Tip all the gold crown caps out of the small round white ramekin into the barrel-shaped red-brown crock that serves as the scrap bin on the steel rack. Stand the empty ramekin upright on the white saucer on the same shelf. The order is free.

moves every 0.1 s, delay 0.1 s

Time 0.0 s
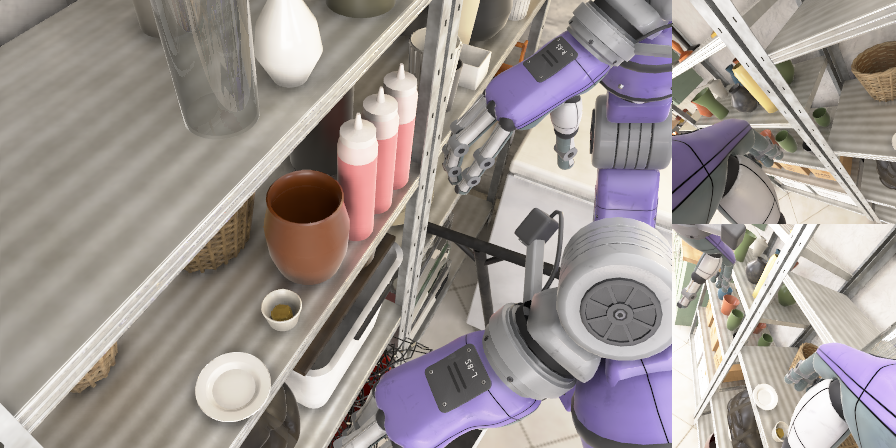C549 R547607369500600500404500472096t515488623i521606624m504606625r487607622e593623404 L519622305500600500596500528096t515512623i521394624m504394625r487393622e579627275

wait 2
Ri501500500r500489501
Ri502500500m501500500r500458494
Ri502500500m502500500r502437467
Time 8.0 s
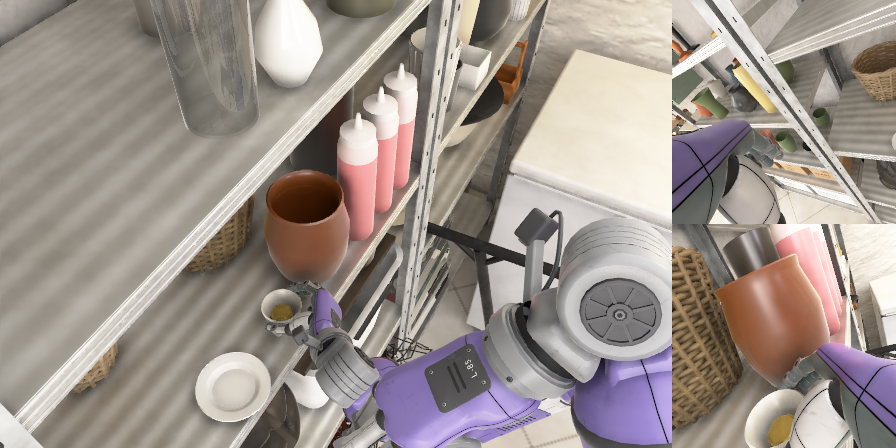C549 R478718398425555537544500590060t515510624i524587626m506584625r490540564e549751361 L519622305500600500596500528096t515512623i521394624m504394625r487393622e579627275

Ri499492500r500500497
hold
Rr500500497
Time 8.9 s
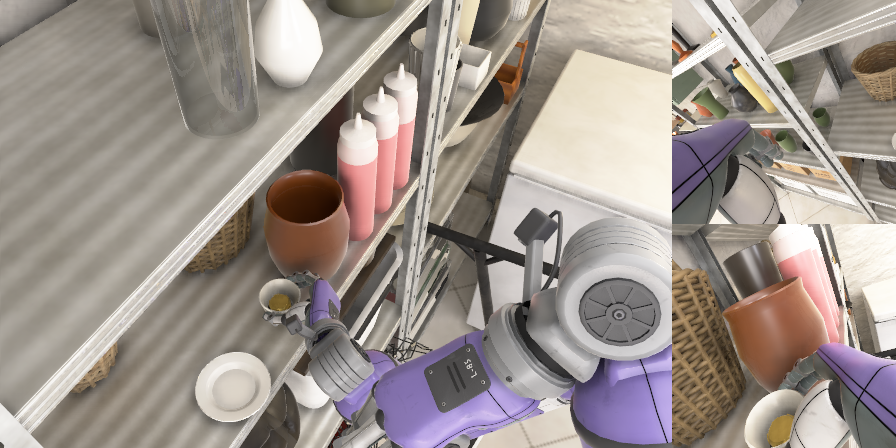C549 R478704398427554542550500587059t515510624i523586626m506583625r490541557e540742361 L519622305500600500596500528096t515512623i521394624m504394625r487393622e579627275

R511449497500504499500e475466485
R514451501500504498500e478465484
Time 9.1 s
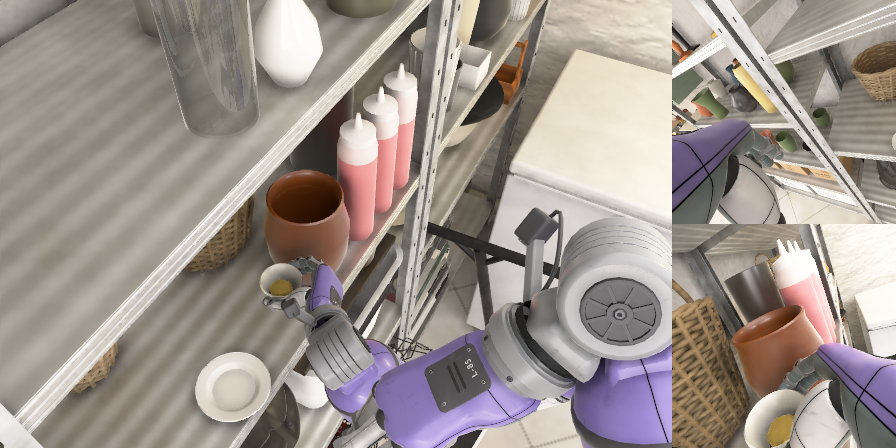C549 R481691398430555545553499585059t515510624i523586626m506583625r490542556e534735358 L519622305500600500596500528096t515512623i521394624m504394625r487393622e579627275

R515453506501503496500e481464485
R514458511502503493500e483465492
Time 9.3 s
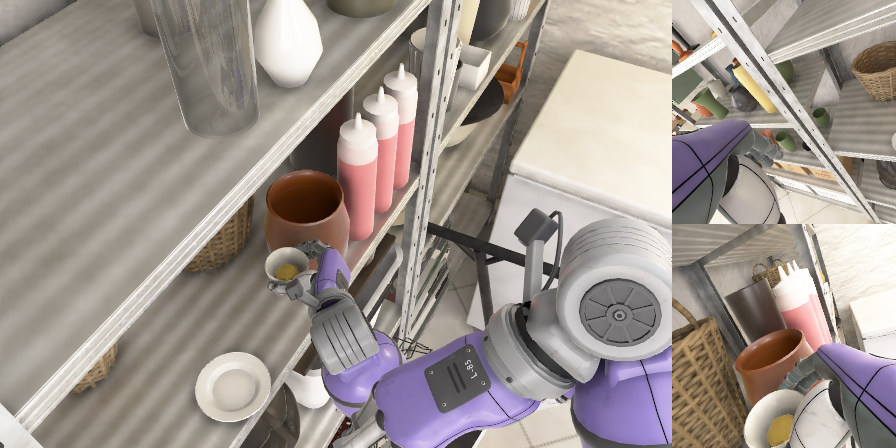C549 R484683399432557546555498584059t515510624i523586626m506583625r490542556e530727355 L519622305500600500596500528096t515512623i521394624m504394625r487393622e579627275

R512469513502503491500
R509479511502502493500
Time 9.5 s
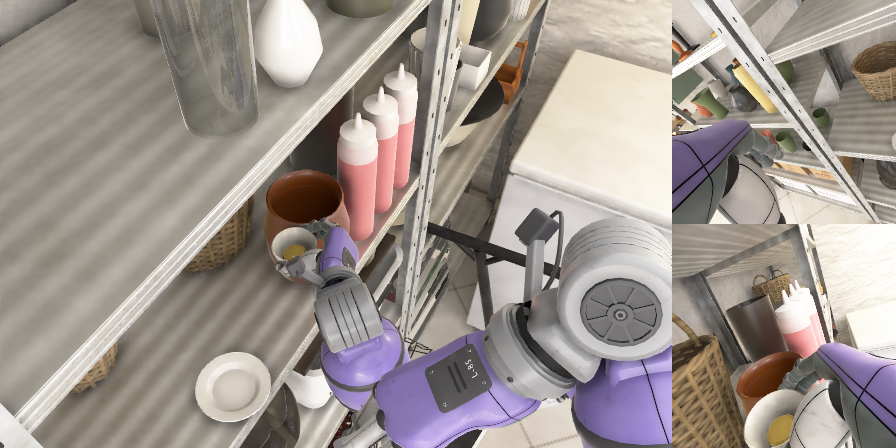C549 R487676402437561548556493582059t515510624i523586626m506583625r490542556e527720355 L519622305500600500596500528096t515512623i521394624m504394625r487393622e579627275

R505487508501501496500
R502494504501500498500
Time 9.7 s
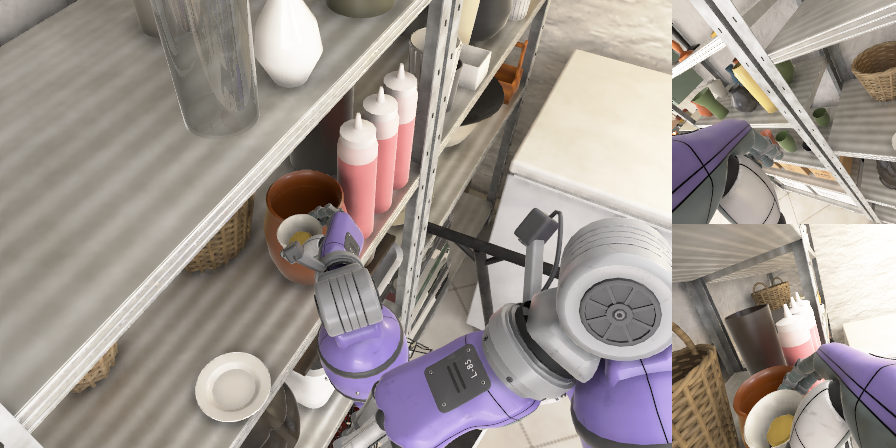C549 R488673404440563549556490582059t515510624i523586626m506583625r490542556e525717356 L519622305500600500596500528096t515512623i521394624m504394625r487393622e579627275

hold
hold
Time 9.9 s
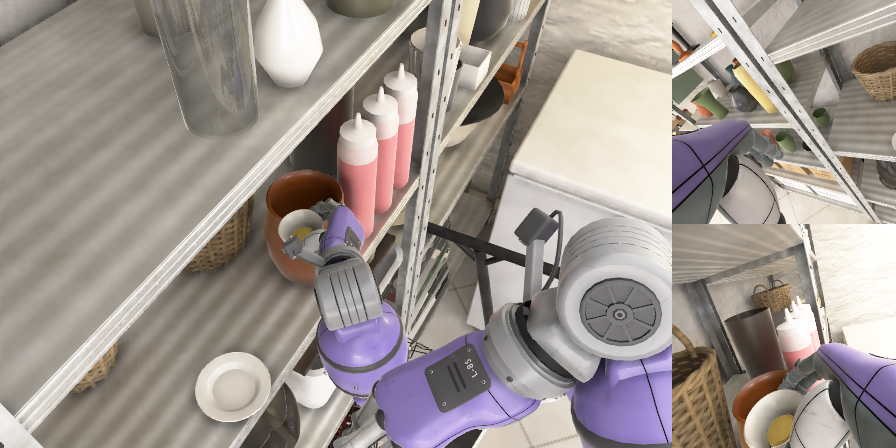C549 R488673404440563549556489582059t515510624i523586626m506583625r490542556e525717356 L519622305500600500596500528096t515512623i521394624m504394625r487393622e579627275

hold
R502496506501500498500
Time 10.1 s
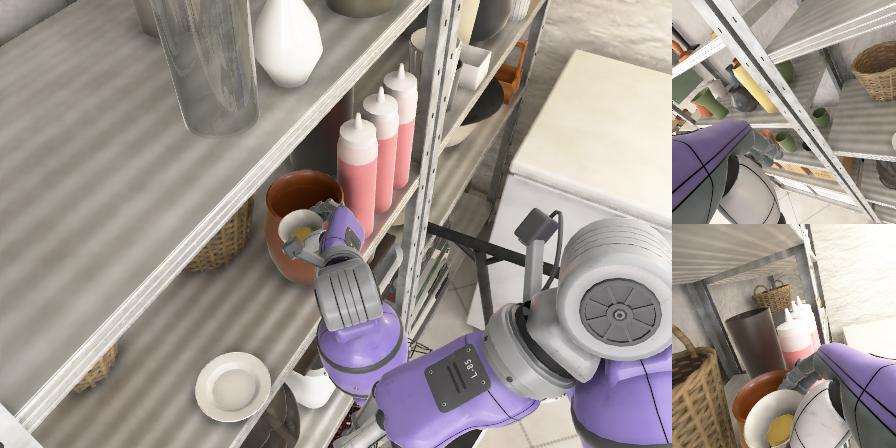C549 R488673404440563550556489582059t515510624i523586626m506583625r490542556e525717356 L519622305500600500596500528096t515512623i521394624m504394625r487393622e579627275

R504491513501500494500
R507486524502499489500
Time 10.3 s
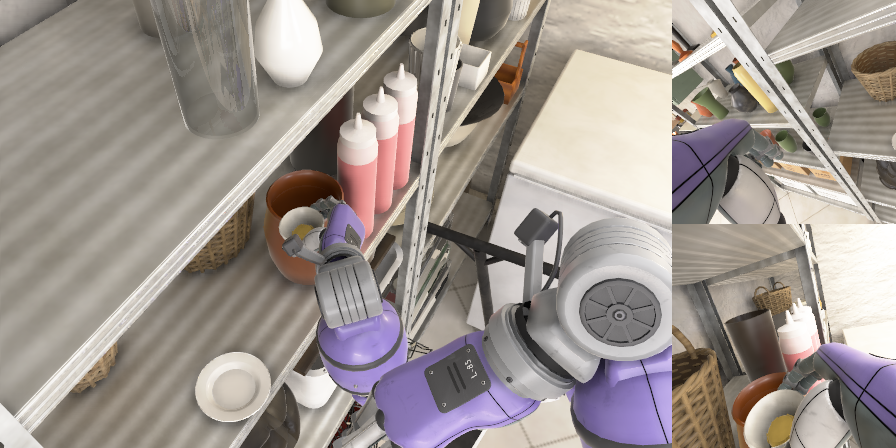C549 R489671406442564550556486582059t515510624i523586626m506583625r490542556e525716358 L519622305500600500596500528096t515512623i521394624m504394625r487393622e579627275

R509484532502499485500e494481515
R509486534502499482500e495482511
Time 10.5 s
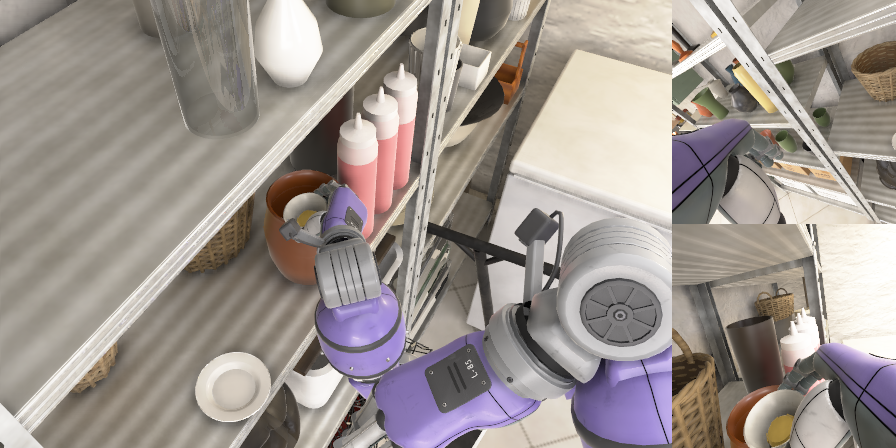C549 R491668413449570551553479582059t515510624i523586626m506583625r490542556e523712361 L519622305500600500596500528096t515512623i521394624m504394625r487393622e579627275

R508489532503499481500e496485506
R507494528504499481500e497491503
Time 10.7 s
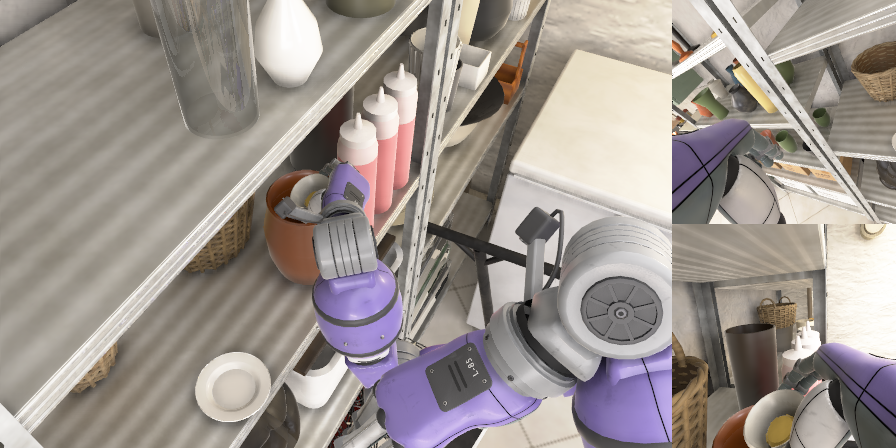C549 R493666420459575552549470582059t515510624i523586626m506583625r490542556e522708363 L519622305500600500596500528096t515512623i521394624m504394625r487393622e579627275

R506497524504499481500e498494500
R504500519504498481500e499497499
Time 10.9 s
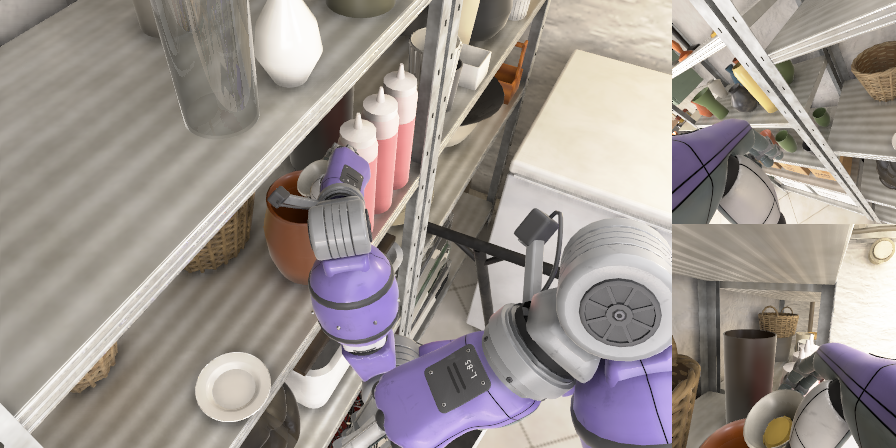C549 R495665427473580554541459581059t515510624i523586626m506583625r490542556e522706363 L519622305500600500596500528096t515512623i521394624m504394625r487393622e579628275

R502501515504498481500e501501504
R501501512505498481500e501504508
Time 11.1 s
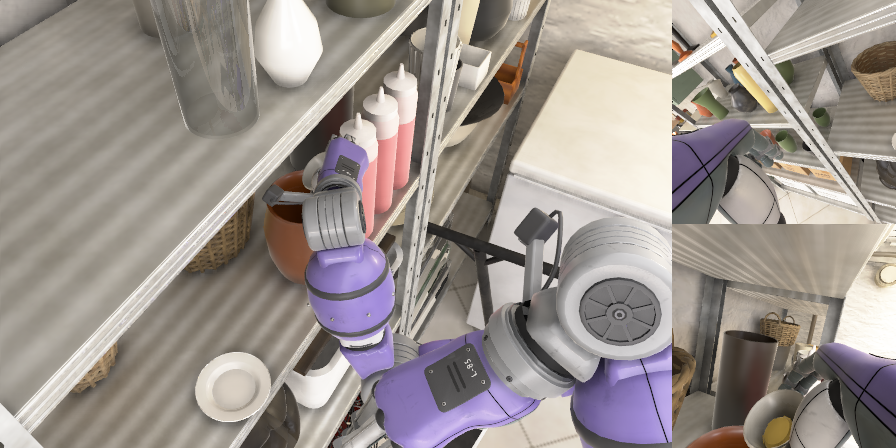C549 R496665430484581556534451581059t515510624i523586626m506583625r490542556e522706363 L519622305500600500596500528096t515512623i521394624m504394625r487393622e579627275

R500502510505498481500
R498503506505498481500
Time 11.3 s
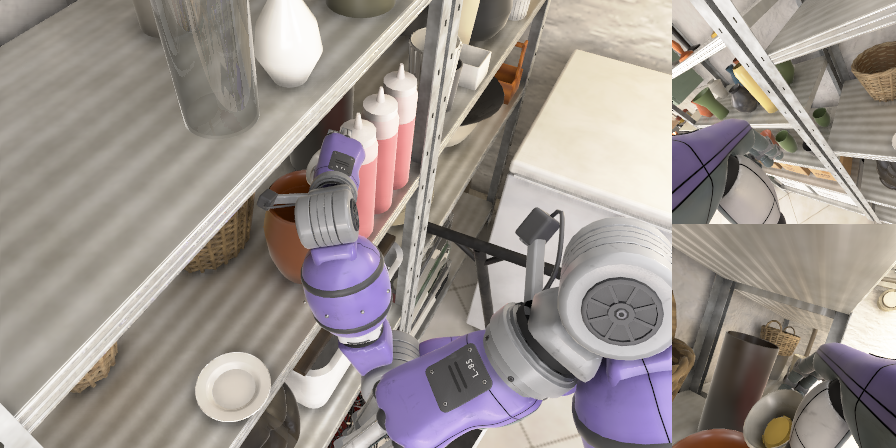C549 R496666432492581558527445579059t515510624i523586626m506583625r490542556e522708365 L519622305500600500596500528096t515512623i521394624m504394625r487393622e579628275

R496501503505498482500
R495502501505498482500
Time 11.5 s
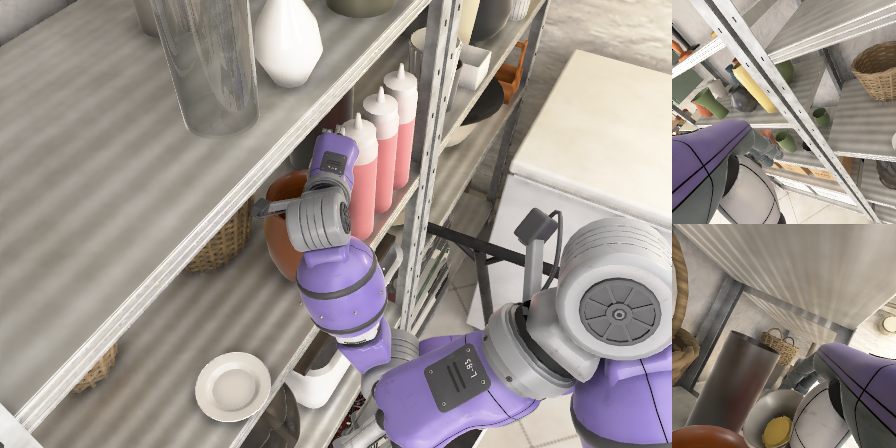C549 R496666433502579561518439578059t515510624i523586626m506583625r490542556e522709367 L519622305500600500596500528096t515512623i521394624m504394625r487393622e579627275

R494502499505498482500
R494501498505498482500
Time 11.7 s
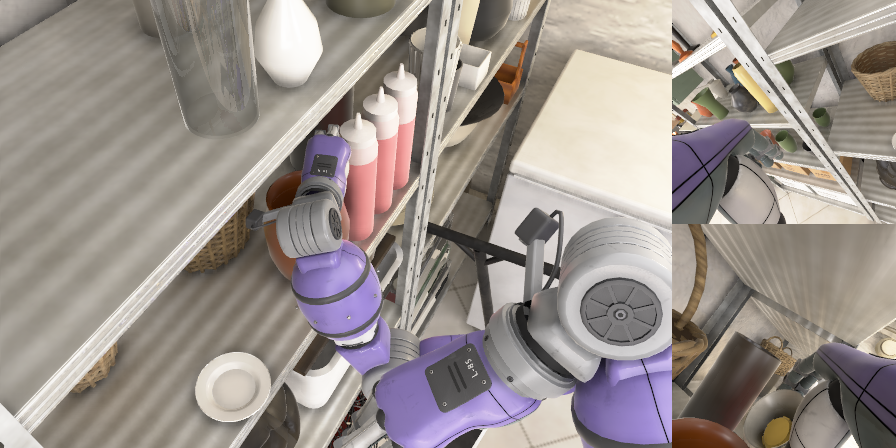C549 R495667433514575565505434575059t515510624i523586626m506583625r490542556e523710367 L519622305500600500596500528096t515512623i521394624m504394625r487393622e579627275

R493502498505498481500
R493502498505497481500
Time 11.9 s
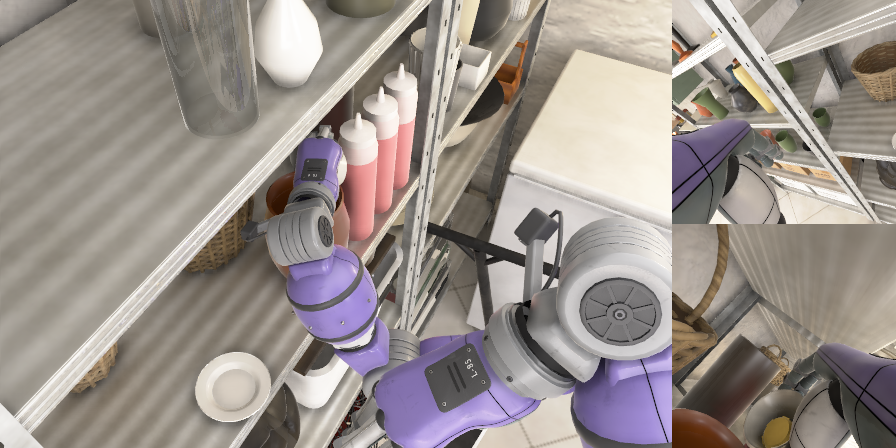C549 R494667432521571567497431573059t515510624i523586626m506582625r490542556e523712368 L519622305500600500596500528096t515512623i521394624m504394625r487393622e579627275

R492502498505497482500
R493502498505498482500t499514499i500494500r500501500
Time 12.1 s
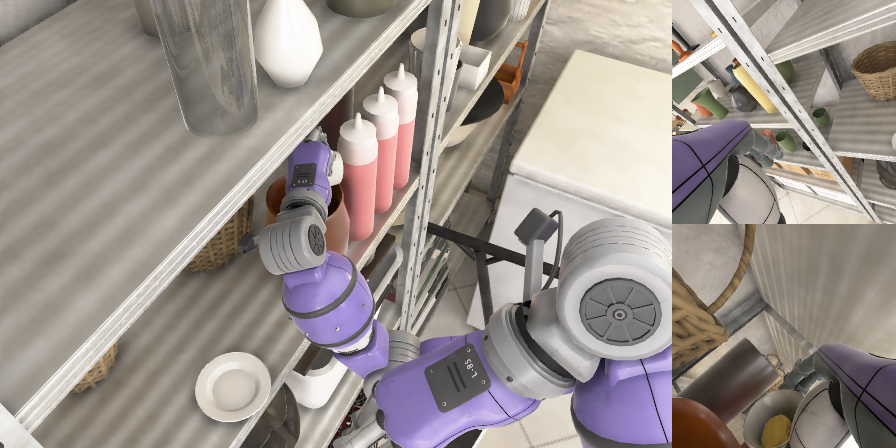C549 R492667432531563571484430569059t515510624i523586626m506582625r490542556e524713369 L519622305500600500596500528096t515512623i521394624m504394625r487393622e579627275

R493502497506498481500
R493502497506498482500
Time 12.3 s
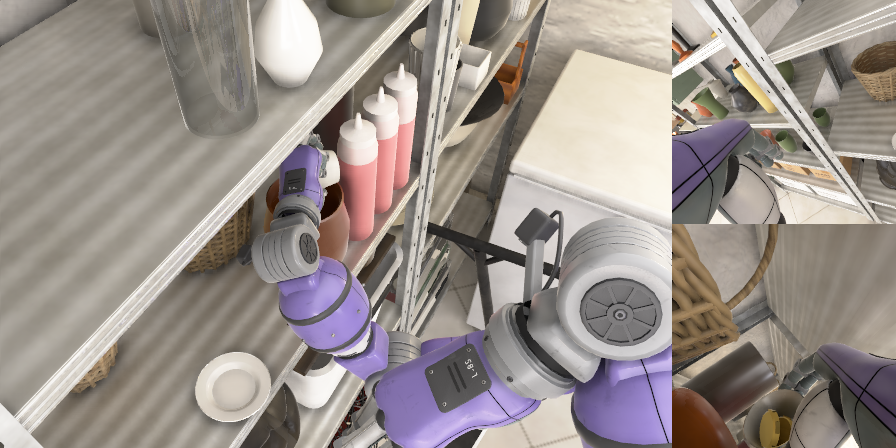C549 R491667432537557574475430566059t515510624i524586626m506582625r490543556e524715369 L519622305500600500596500528096t515512623i521394624m504394625r487393622e579627275

R492502498506498482500
R493501498507498482500
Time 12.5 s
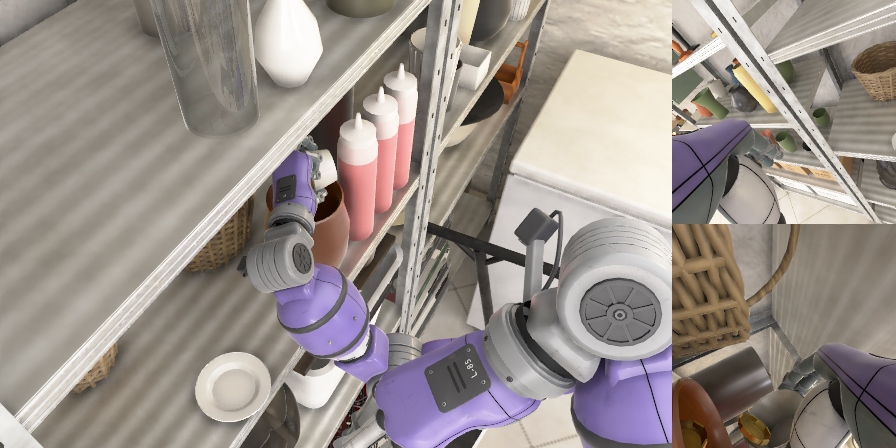C549 R490667431543548577465431563059t515510624i524586626m507583625r490543556e525717370 L519622305500600500596500528096t515512623i521394624m504394625r487393622e579627275

R493501497507498482500
R494501497506498484500
